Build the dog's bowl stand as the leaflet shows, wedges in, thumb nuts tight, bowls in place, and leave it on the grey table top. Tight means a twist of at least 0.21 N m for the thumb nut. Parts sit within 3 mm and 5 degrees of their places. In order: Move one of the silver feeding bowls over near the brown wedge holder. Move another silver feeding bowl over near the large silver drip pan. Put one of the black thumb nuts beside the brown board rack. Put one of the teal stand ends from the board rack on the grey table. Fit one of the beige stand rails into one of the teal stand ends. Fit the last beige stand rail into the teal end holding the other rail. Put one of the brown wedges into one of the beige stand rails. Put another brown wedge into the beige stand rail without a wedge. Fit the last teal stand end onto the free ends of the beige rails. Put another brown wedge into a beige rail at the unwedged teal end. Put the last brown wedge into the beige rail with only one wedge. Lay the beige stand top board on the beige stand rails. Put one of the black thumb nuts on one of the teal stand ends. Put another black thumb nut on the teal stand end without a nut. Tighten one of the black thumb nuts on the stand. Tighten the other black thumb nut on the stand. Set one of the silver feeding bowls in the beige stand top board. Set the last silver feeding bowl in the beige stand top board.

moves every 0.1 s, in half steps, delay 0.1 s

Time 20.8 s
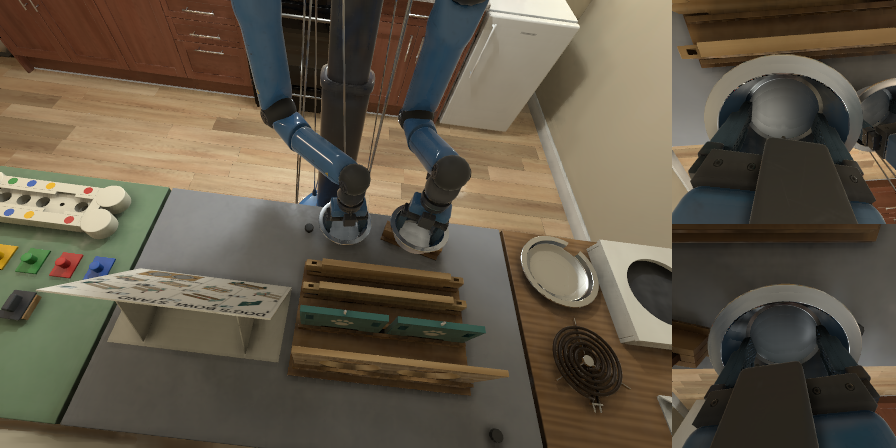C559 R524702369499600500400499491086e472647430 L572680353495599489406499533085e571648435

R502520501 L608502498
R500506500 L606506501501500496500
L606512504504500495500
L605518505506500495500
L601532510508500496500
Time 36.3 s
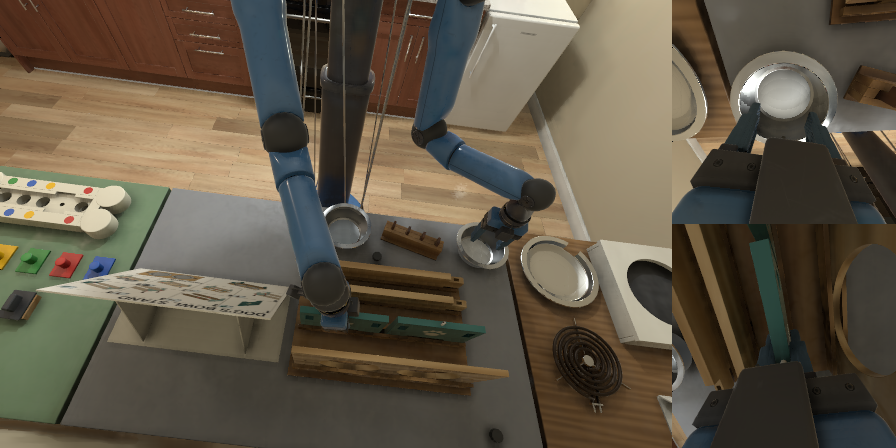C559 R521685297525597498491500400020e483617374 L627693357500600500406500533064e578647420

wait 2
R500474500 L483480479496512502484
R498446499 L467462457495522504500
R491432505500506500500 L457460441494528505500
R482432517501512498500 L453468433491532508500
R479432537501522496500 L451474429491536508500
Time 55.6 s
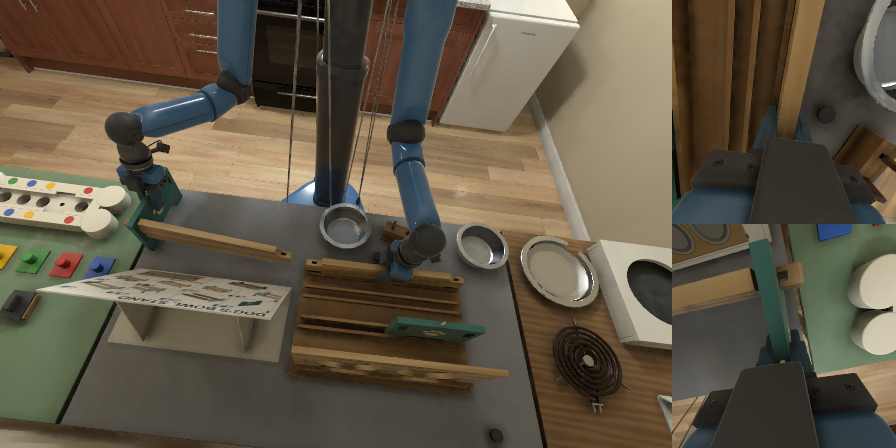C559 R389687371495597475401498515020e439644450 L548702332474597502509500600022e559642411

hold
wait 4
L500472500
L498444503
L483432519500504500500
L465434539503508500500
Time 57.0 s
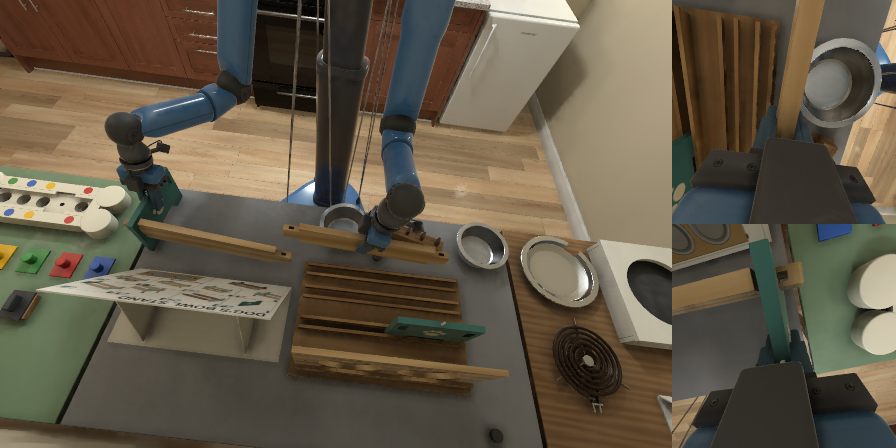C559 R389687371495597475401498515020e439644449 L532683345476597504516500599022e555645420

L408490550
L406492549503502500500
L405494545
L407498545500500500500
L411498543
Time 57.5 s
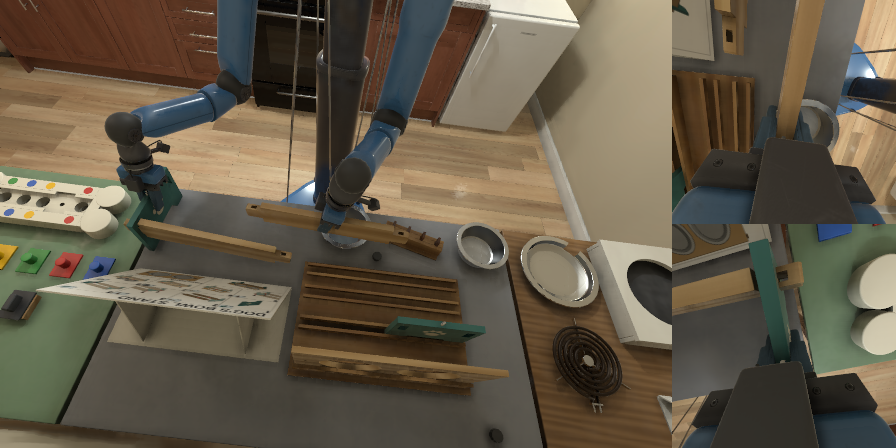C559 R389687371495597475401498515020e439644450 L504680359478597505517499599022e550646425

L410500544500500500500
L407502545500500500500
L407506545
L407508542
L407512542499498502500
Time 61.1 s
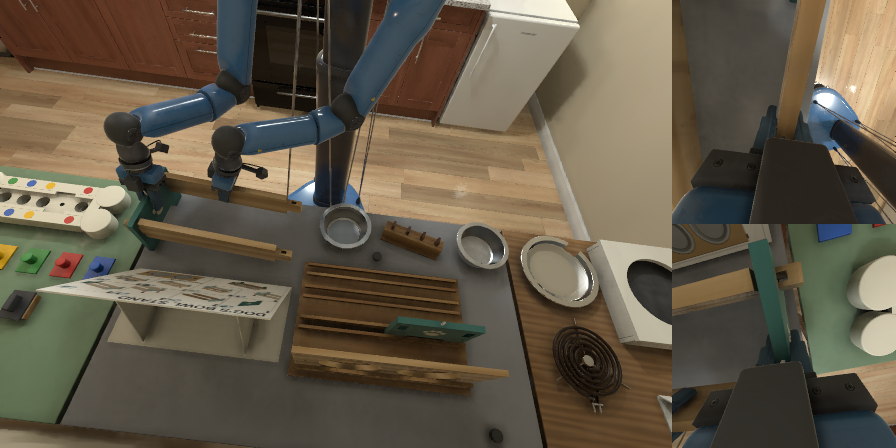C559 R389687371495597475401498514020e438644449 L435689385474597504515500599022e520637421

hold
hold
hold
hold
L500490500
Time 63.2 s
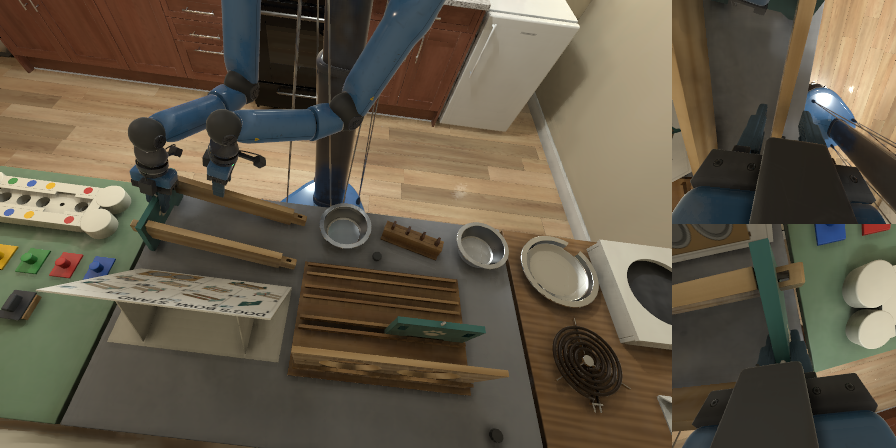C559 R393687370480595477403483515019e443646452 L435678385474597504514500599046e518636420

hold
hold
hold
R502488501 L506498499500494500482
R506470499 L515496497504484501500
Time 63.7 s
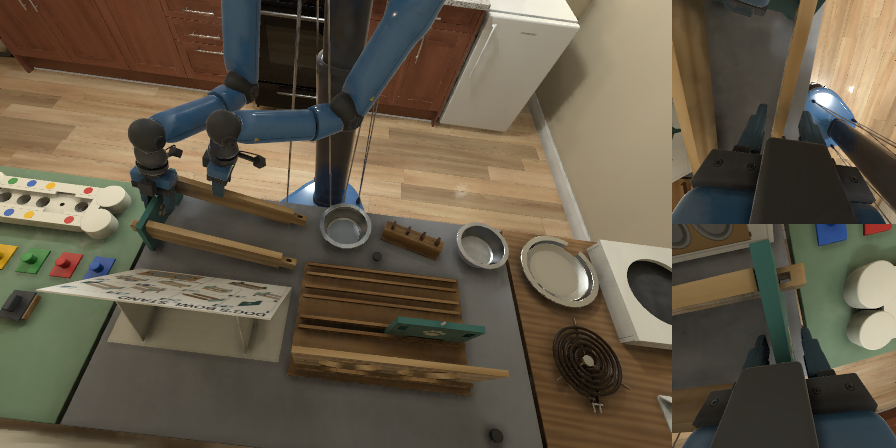C559 R393688370480595477403483515046e443646452 L435678385474597504514500599046e518636420

R508458499 L525494494506474502500
R506454499 L530492490508468503500
R506456499 L536494490509466502500
R507460498 L537494488509464502500
R504470498 L535496487509464502500
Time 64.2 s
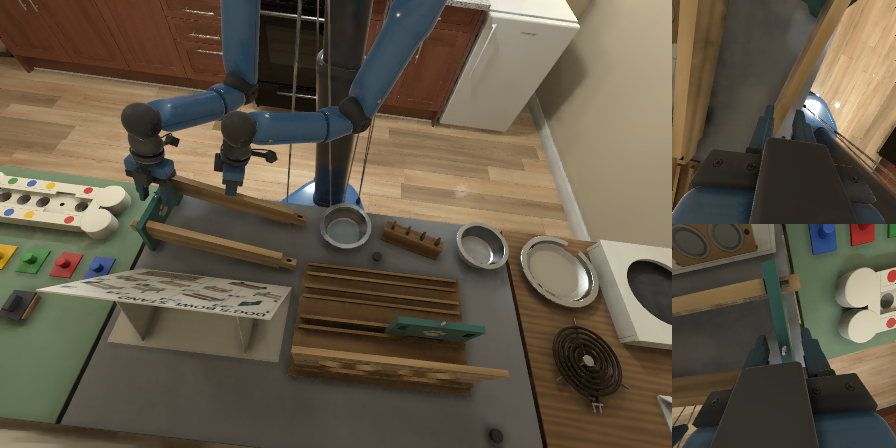C559 R395676370480595477403483515046e443645450 L442677382471596503486493599028e524639421

R501486498 L534498488508464503500
L536498490508464503500
L536498490507464501500
L534498488507464501500
L535498491509464502500
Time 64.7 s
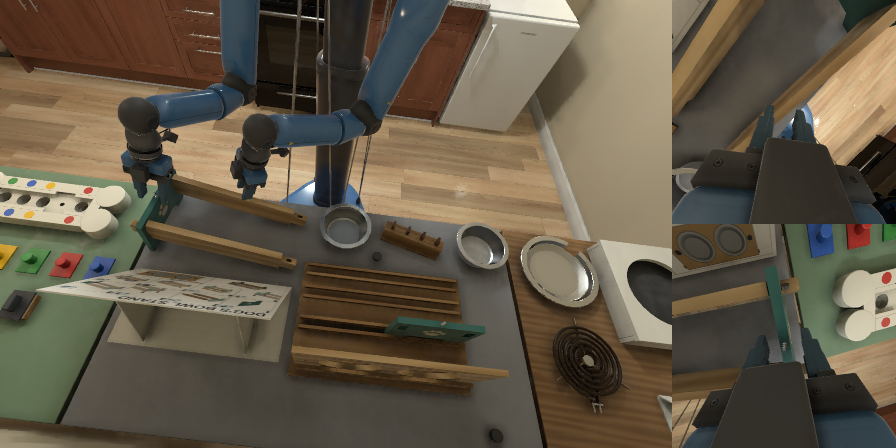C559 R395673370480595477403483515046e442645449 L452676379469595499453485587028e532642424

L535498491508464503500
L533498490508464503500
L533498490509466502500
L536500490507466501500
L536500490507464501500
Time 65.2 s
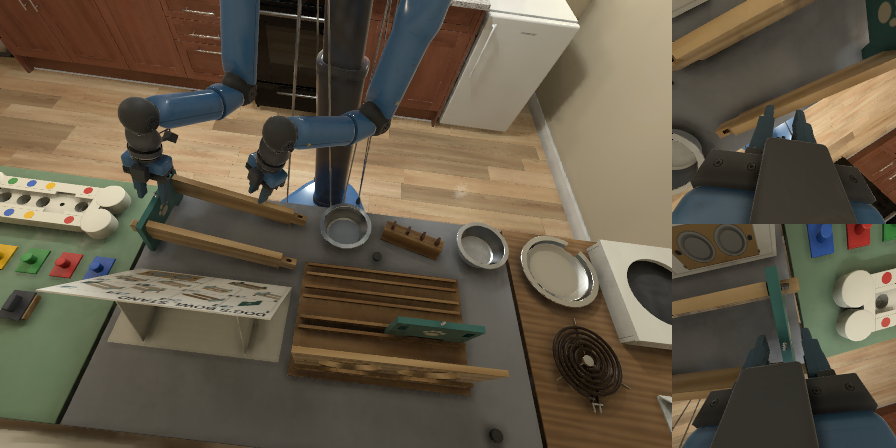C559 R395673370480595477403483515046e442645449 L461676377467594496430478568028e539645427

L535500491509464502500
L533498490508464503500
L533498490506464502500
L533500490506464502500
L533502490509464502500
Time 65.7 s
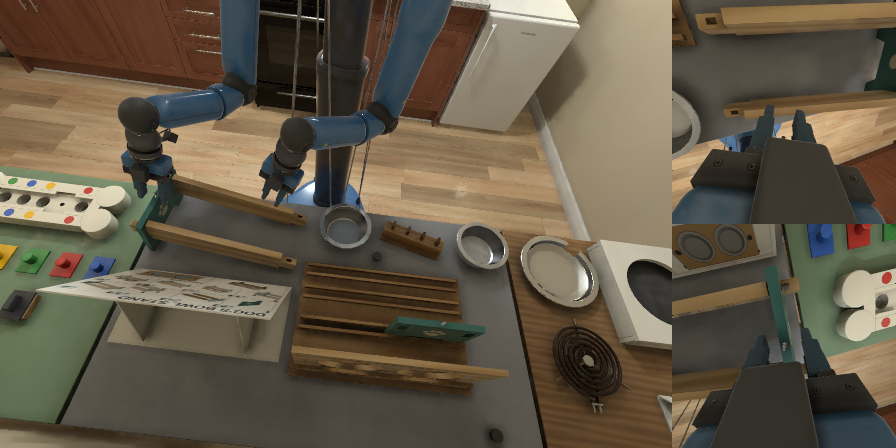C559 R395674370480595477403483515046e442645449 L471675374468594491410472534028e545646430

L535502491509464502500
L537502491506464502500
L537502491506466502500
L536500493508466503500
L535500494509464502500
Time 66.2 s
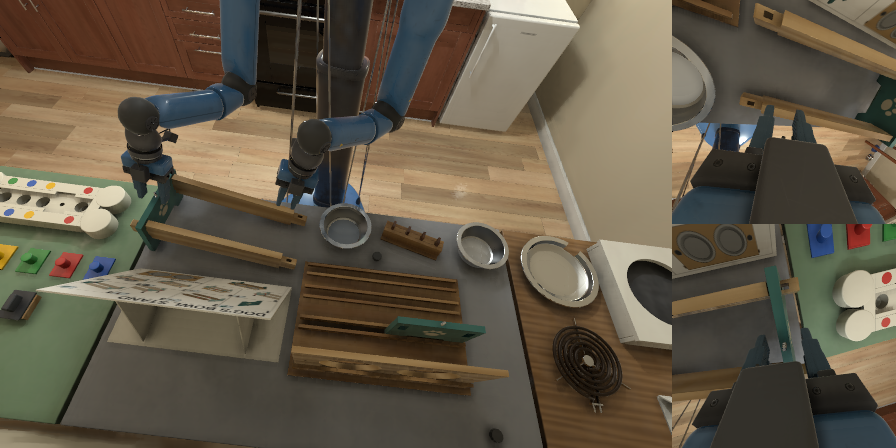C559 R395674370480595477403483515046e442645449 L481676371469594487405469500028e550647434

L535502494507464501500
L535502494506464502500
L533500490508464503500
L535500491508464503500
L539502492507464501500
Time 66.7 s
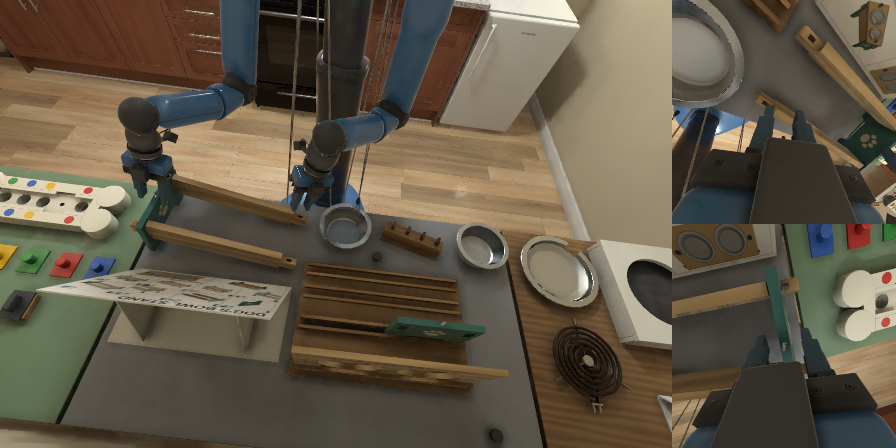C559 R395674370480595477403483515046e442645449 L490676369471594484411468468028e554648437

L539500492507464501500
L537500491506464502500
L536502493506464502500
L536502493506464502500
L536502493508464503500
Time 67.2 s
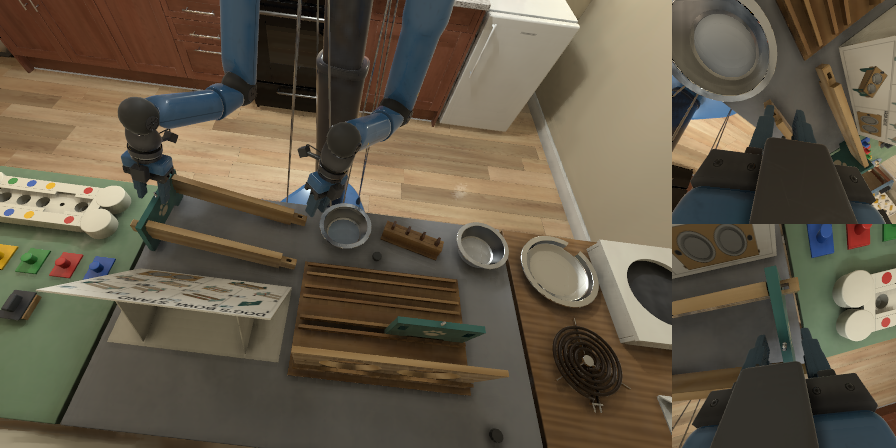C559 R395674370480595477403483515046e442645449 L501677367476595481430469435028e557648440

L536504495508464503500
L536504495507464501500
L536504495507464501500
L536504495506464502500
L538502497506464502500
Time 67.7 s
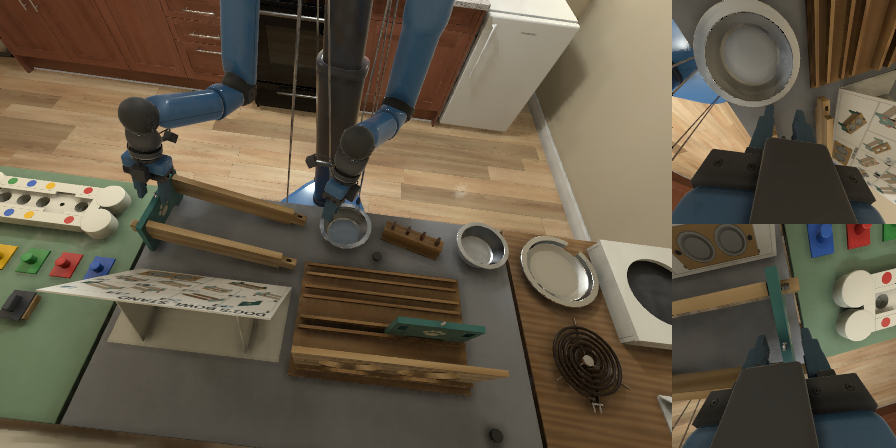C559 R395674370480595477403483515046e442645449 L511678365480596480458474413028e558648443

L538502497506464502500
L540504498506464502500
L538504499506466502500
L536502500508464503500
L533502500508464503500
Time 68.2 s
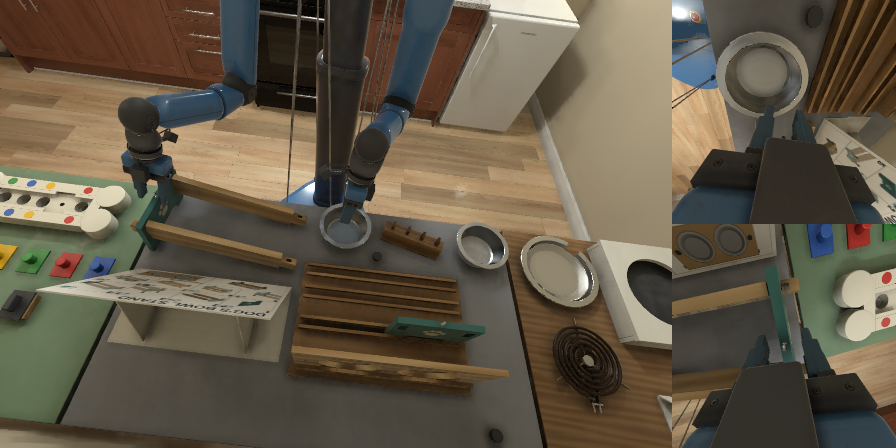C559 R395674370480595477403483515046e442645449 L522679364485597480491479403028e559648446

L534502498507464501500
L537502498507464501500
L538502499506464502500
L539504502506464502500
L537506501506464502500
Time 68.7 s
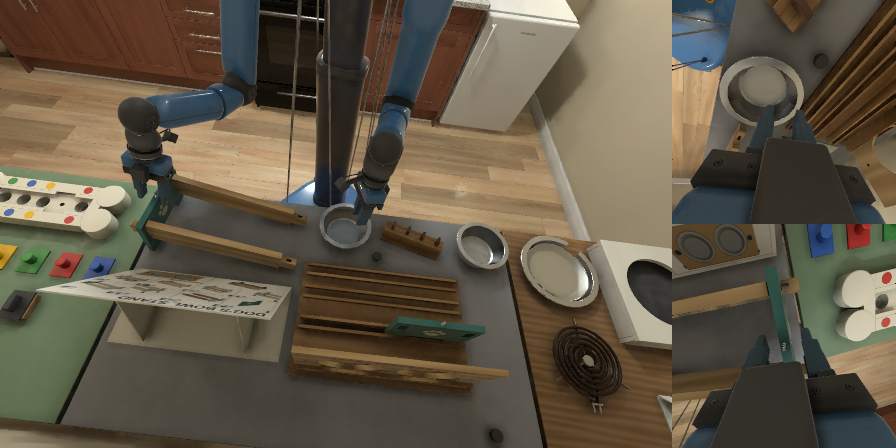C559 R395674370480595477403483515046e442645449 L532679364489598482526486404028e559648447

L537506498506464502500
L538506499506464502500
L538506499506464502500
L537506501506464502500
L536506503504464501500
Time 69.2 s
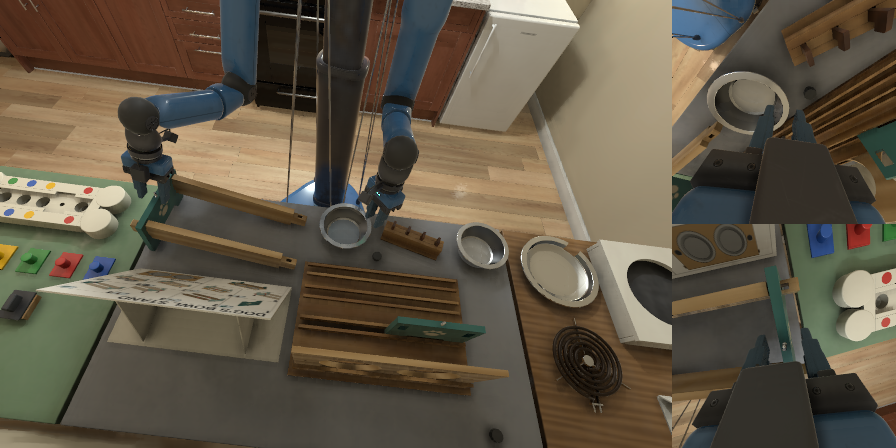C559 R395674370480595477403483515046e442645449 L543681364492599485558492419028e559648448

L536508503504464501500
L536510503506464502500
L535510504505464504500
L535512507505464504500
L534514508504464501500
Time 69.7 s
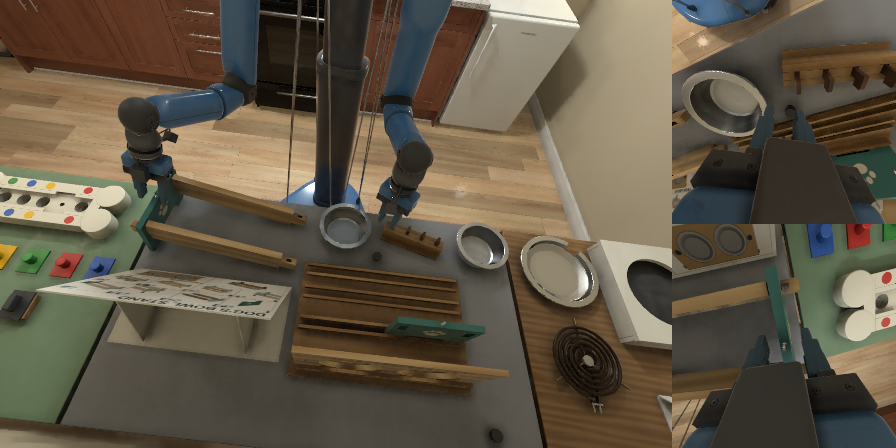C559 R395674370480595477403483515046e442645449 L553684365494599487582498443028e558648449

L531512506504468501500
L526508505503474502500
L516504505502484501500
L506502502
hold
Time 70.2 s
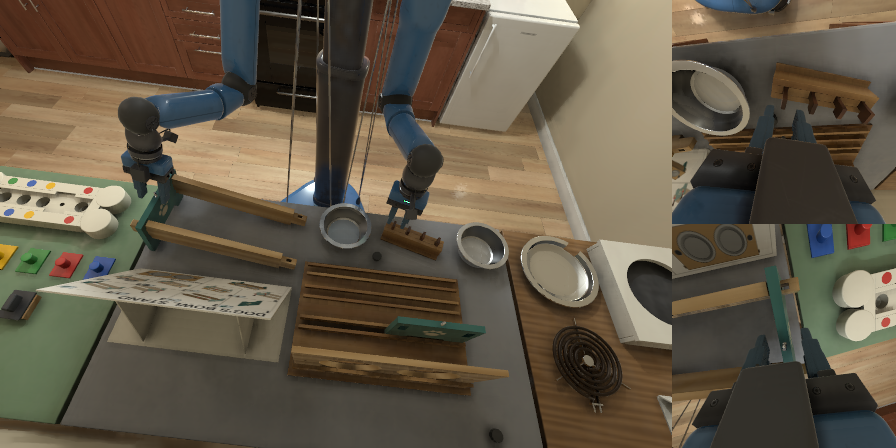C559 R395673370480595477403483515046e442645449 L559686366495599489593501464028e557648450

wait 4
R499498502
hold
hold
hold
L498518503500498500500
L495534504
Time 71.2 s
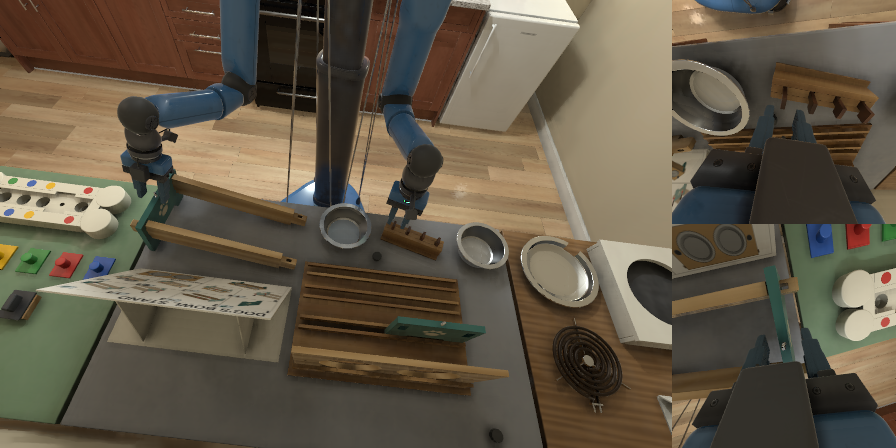C559 R395673370480595477403483515046e442645449 L559686366495599489593500464028e557648450

L498536503
L502530501
L503516500
hold
hold
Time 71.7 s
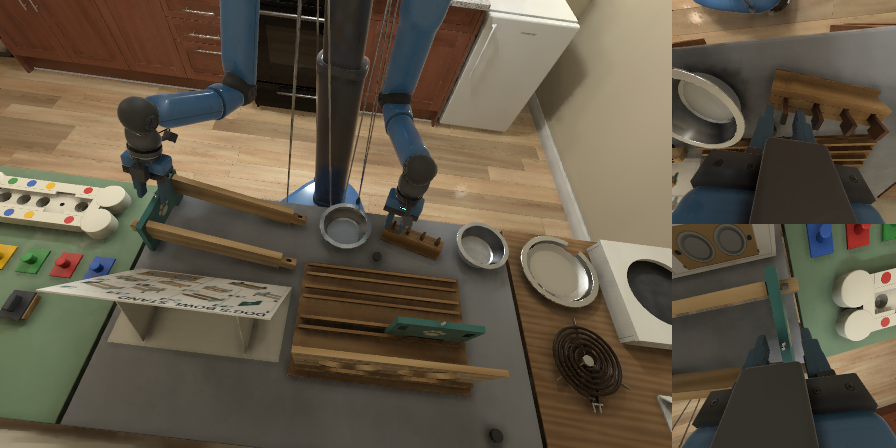C559 R395673370480595477403483515046e442645449 L559694367495599489593500465028e557647452

L500500500500498500472
hold
hold
hold
hold
hold
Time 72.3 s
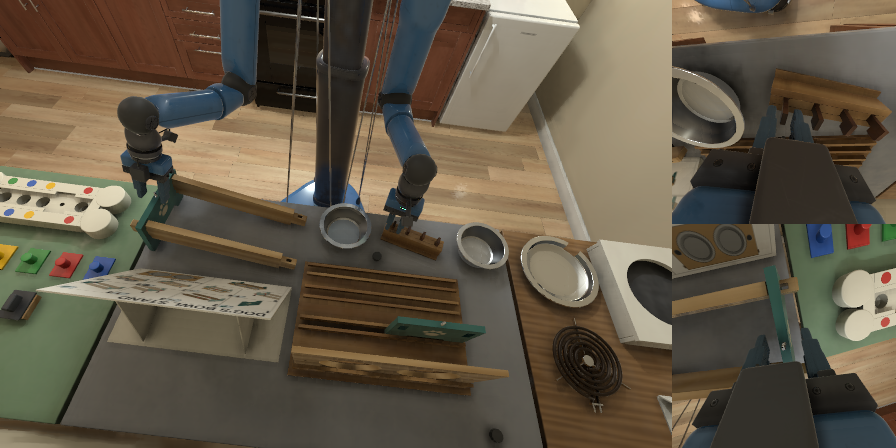C559 R395673370480595477403483515046e442645449 L559694367496599489594500465016e557647452

hold
hold
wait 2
R505472506 L500470500
R505442514499500502500 L500442500500502500500
R488434529501500506500 L491436498500504500500
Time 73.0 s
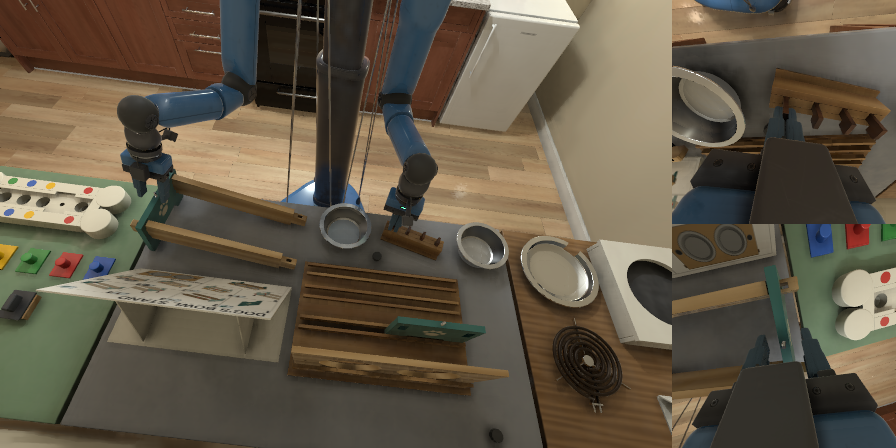C559 R395673370480595477403483515046e442645449 L559694367496599489594500465006e557647452

R464446543503502510500 L476438494499506502500
R436476549503504512500 L443444489498514503500
R418508550505504514500 L412454483495522504500
R415526548505504514500 L396468480495526504500
R423530541504504511500 L389478483495526506500
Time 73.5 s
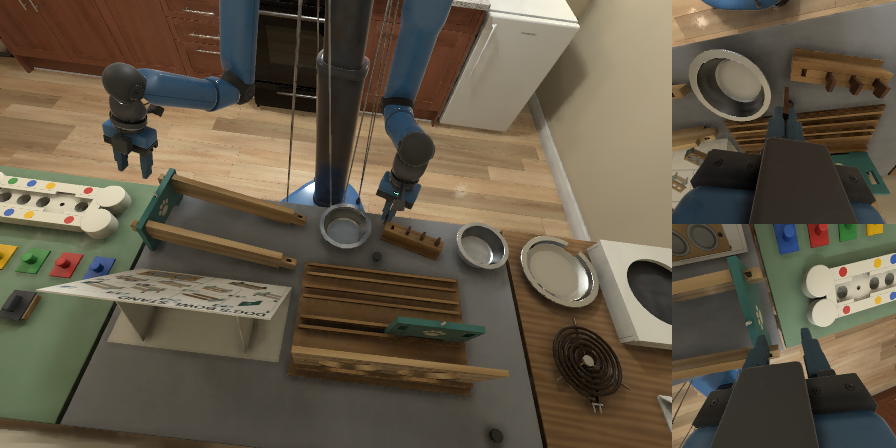C559 R383661382471593479405474516046e440645451 L547676364493599487589500455006e558648446

R437530535504504511500 L387486486495528506500
R455526529503502510500 L387488489496528505500
R478514516 L386492490498528506500
R494504505 L382494489498528506500
L383492491498528506500
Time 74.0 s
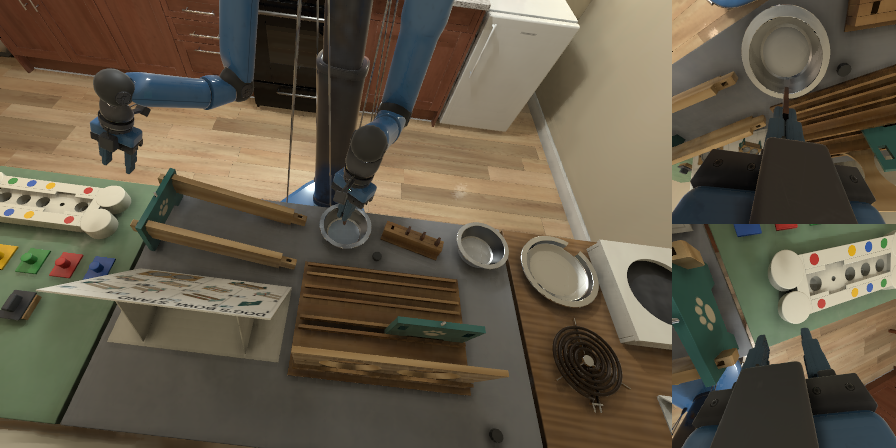C559 R368668390463591483408466518046e439646455 L516672360486598486575501434006e554648435

L388492492496528505500
L391496494496528505500
L392498500499528504500
L389498500499526504500
L385498502496526505500
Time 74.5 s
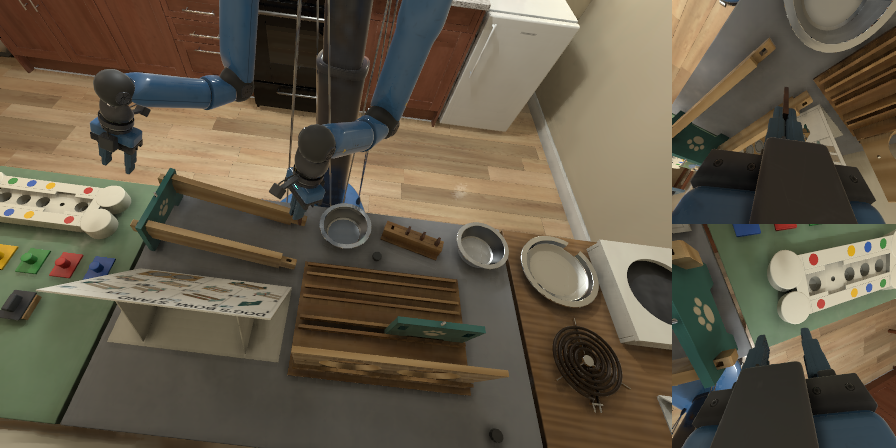C559 R368668390463591483408466518046e440646455 L485670359480597489555502416006e543645423

L382498505496528505500
L384498506498528503500
L388494502498526503500
L393492498496524505500
L410494499496522505500
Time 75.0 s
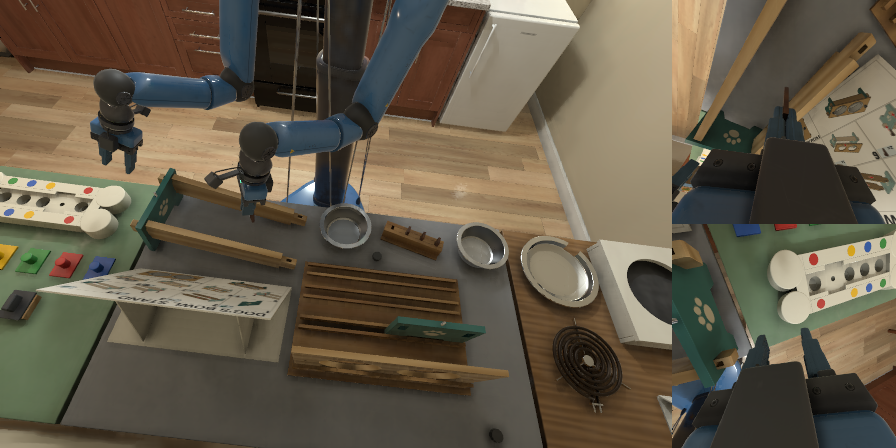C559 R368668390463591483408466518046e440646455 L454669360475596492532500405006e526638414

L431498497498516503500
L463498499499508502500
hold
L500500500
hold
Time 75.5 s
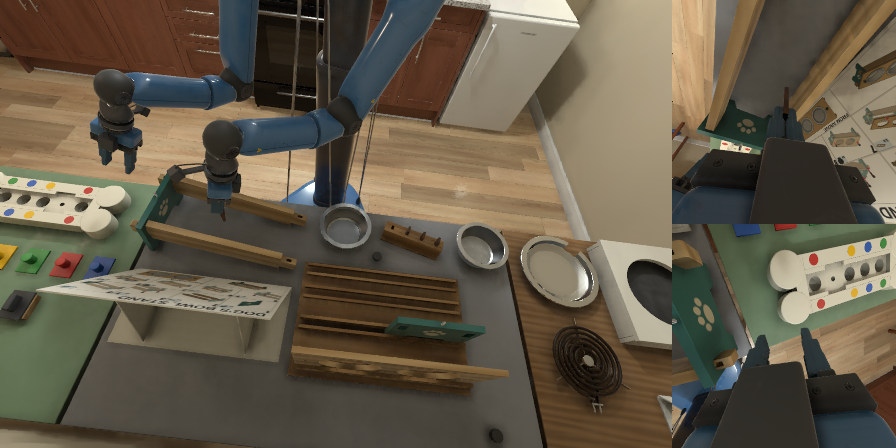C559 R368668390463591483408466518046e440646455 L438668360472596494520499402006e517632411

B499500498
B500500489
B501500472
B502501456
B502502450
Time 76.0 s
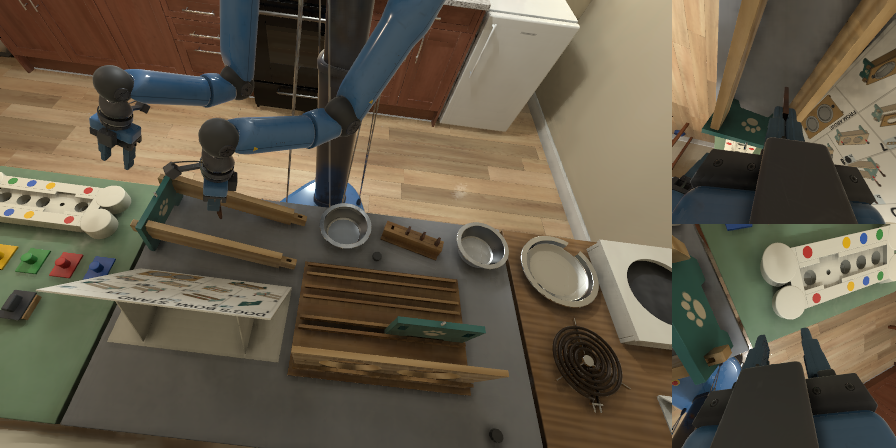C559 R365668396462591484409466522046e439646458 L434668363472596495516499401006e514632410

L499500502 B502502454
B502501466
B501500484
hold
L502500497502502501500
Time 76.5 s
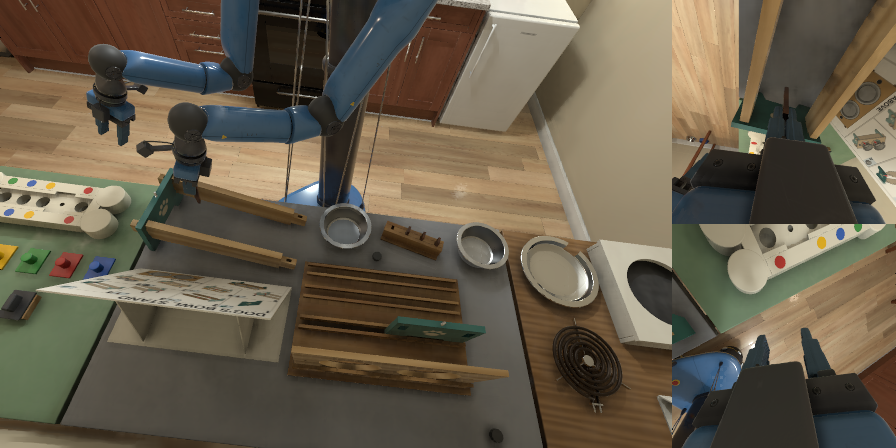C559 R355668416461591489412466534046e437646467 L419669374472596498502499400006e505632409

hold
L499498502500500500500
hold
hold
L502500501
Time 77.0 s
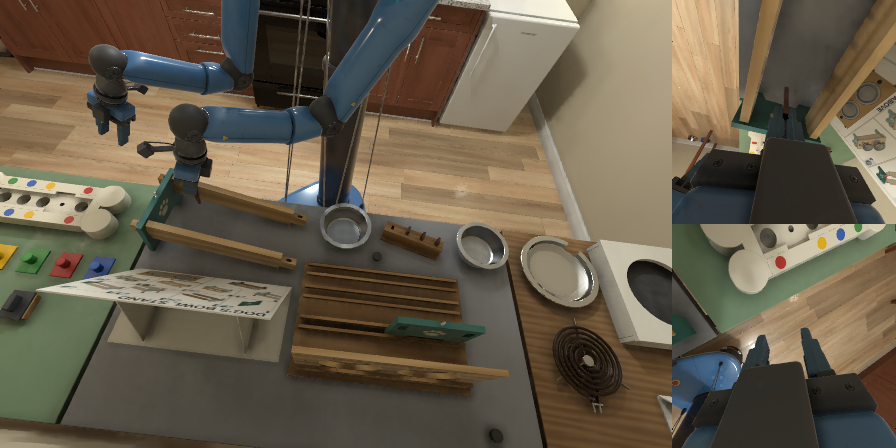C559 R355668416461591490412466534046e437646467 L419668373471596499502500400006e505632409

hold
hold
L478478506503504502500
L453456515506508505500
L436442521508512506500
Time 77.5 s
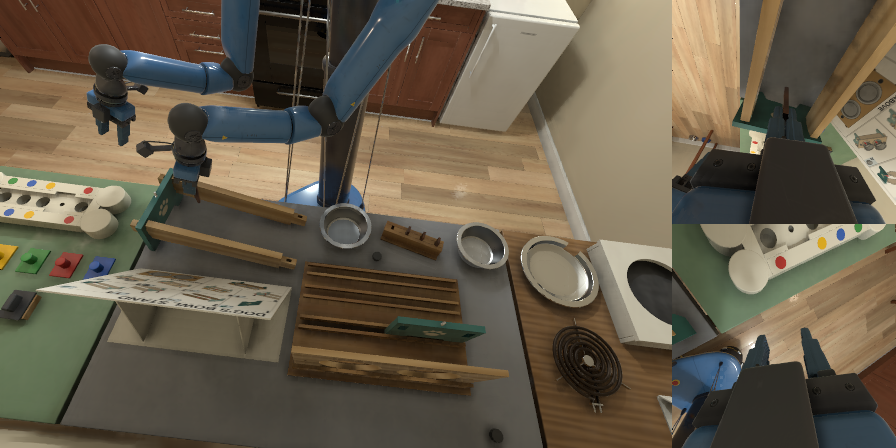C559 R355668416461591490412466534046e437646467 L417667374470596500500501400006e504631409

L425438528508514506500
L419446536505512506500
L422464546502512507500
L439502556498510506500
L459534559494506505500
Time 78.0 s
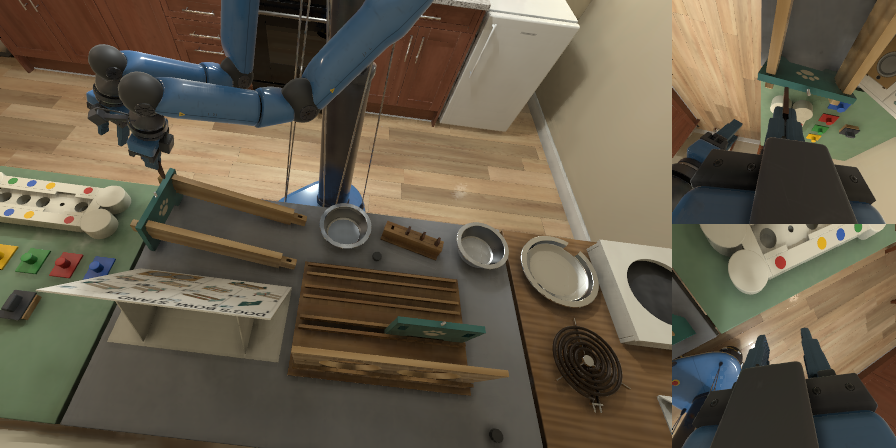C559 R355668416461591490412466534046e437646467 L397653383466594509488506401006e489618407

L484546543492502501500
L504540524
L508524509497500500500
hold
hold
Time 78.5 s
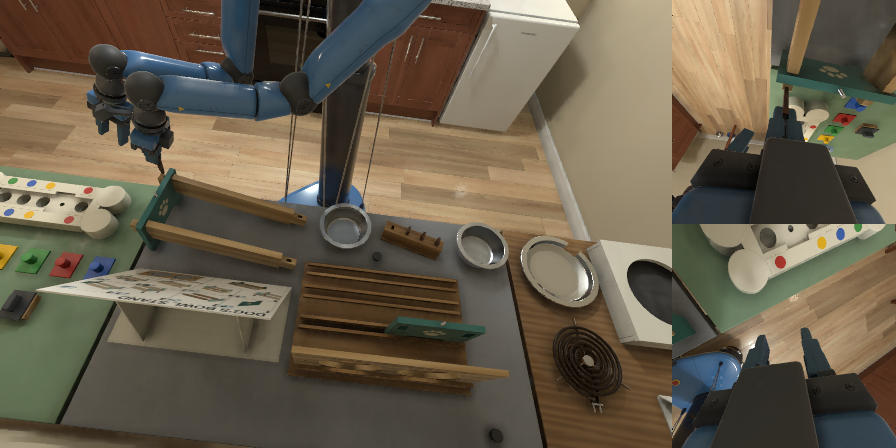C559 R355668416461591489412466534046e437646467 L393662393465594506486501401006e489620413

hold
hold
hold
L504508498498500499500
L506516495500500497500
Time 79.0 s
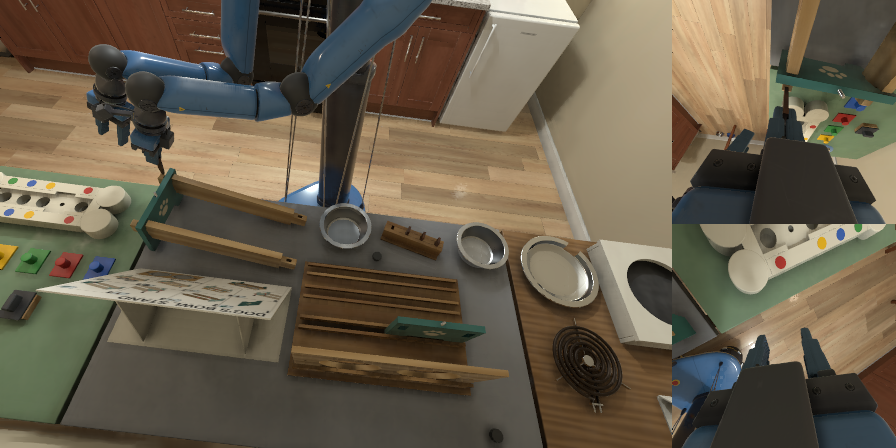C559 R355668416461591489412466534046e437646467 L393662392465594506486500401006e489620413

L502518497
L497514498
L497512498
L498510499
L500508500
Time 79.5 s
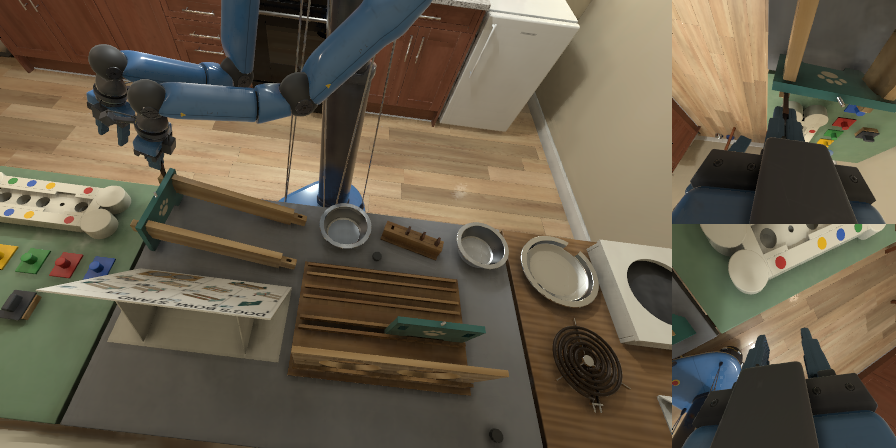C559 R355668416461591490412466534046e437646467 L393667391466594505486501401006e488620413

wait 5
L501498498
hold
hold
hold
L496520499
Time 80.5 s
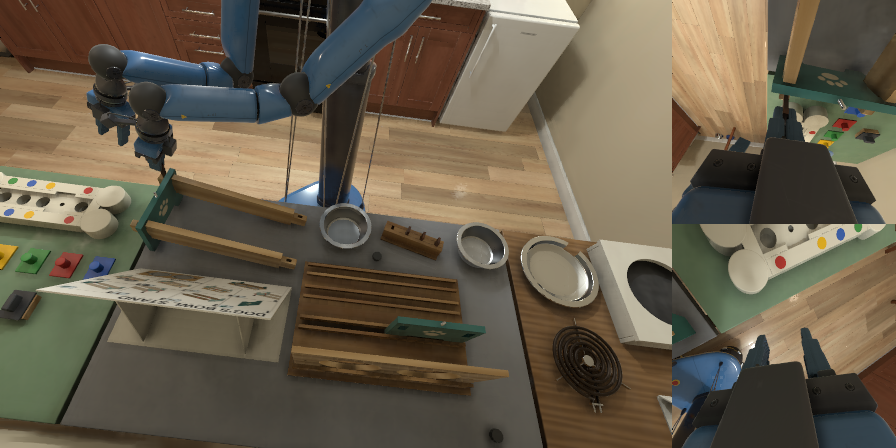C559 R355668416461591489412466534046e437646467 L393668391466594506486501401006e489620413

L492538501
L492542501
L493534499499500502500
L497528500498500499500
L499522502498500496500
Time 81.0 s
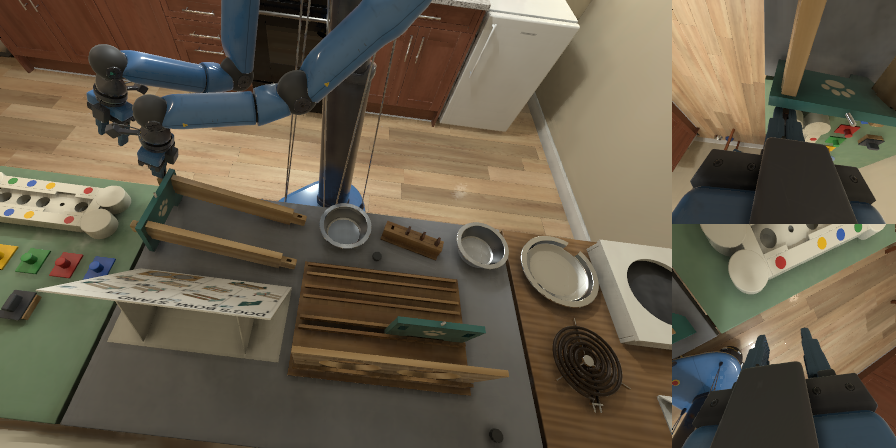C559 R355668416461591490412466534046e437646467 L391676391467594505486501401006e487619413

L500512500
hold
hold
hold
L500508500501500498518
hold
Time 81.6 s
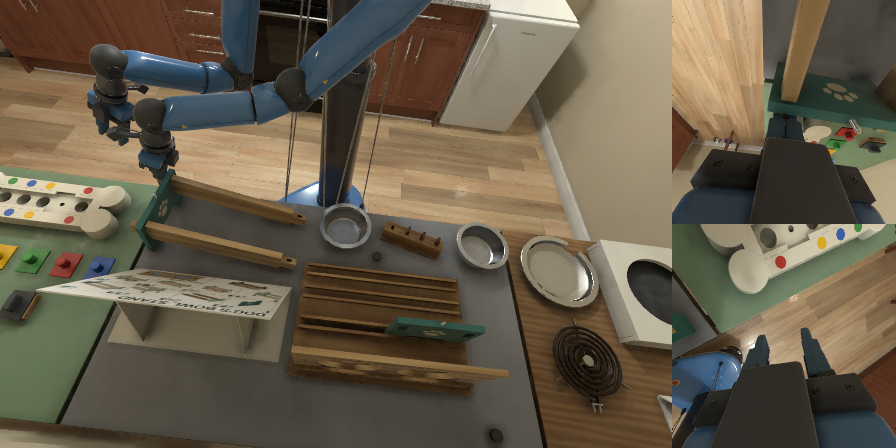C559 R355668416461591489412466534046e437646467 L391678391468595505485500401006e486617412

hold
hold
L500502500
hold
R516496512500502500482 L504484498
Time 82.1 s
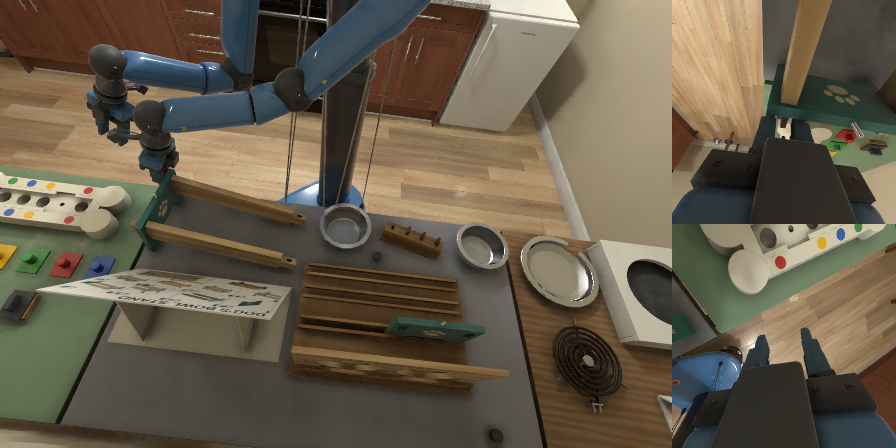C559 R355668416461591490412466534046e437646467 L391679391468595505485500401024e486617412

R541494532500504500500 L504458495
R557492541500504497500 L505442484506502499500
R554492542500504497500 L510436465514504498500
R538494529501504498500 L514436445521506496500
R517498513 L521440430524506496500
